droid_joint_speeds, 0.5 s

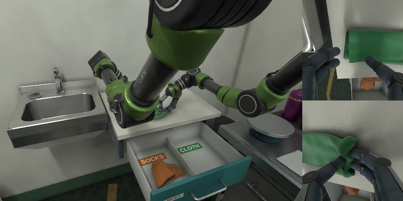R joints -4 22 71 63 -83 97, 618 -30 842, 4 39 -92, -9 -91 -39, 5, tips 0 -19 146, 12 3 148, -12 1 146. L joints 6 32 73 44 -109 91, 641 199 898, -1 -4 -100, -11 -99 4, 45, tips 0 31 146, 12 -30 147, -12 -31 147. Torso joints 630. Base. Camera -132 389 1337, 81 -37 -46, -39 -92 4

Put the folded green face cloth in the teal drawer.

[0.00, 0.00, 0.00, 0.00, 0.00, 0.00, 1.00, 0.000, 0.000, 0.000, 0.000, 0.000, 0.000, 0.000, 0.000, 0.000, 0.06, 0.02, -0.17, 0.10, 0.04, -0.13, 0.75, 0.000, -0.007, -0.002, 0.000, 0.005, -0.002, 0.000, 0.003, 0.000, 0.000, 0.000, 0.000, 0.000]
